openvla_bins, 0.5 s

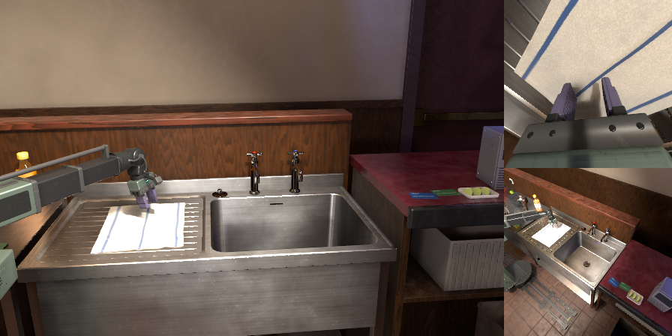R -395 129 1677, 22 92 32, -43 38 -82, 44. Base. Camera 966, -1 -95 -30

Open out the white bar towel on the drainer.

93 107 165 113 86 71 118 128 128 128
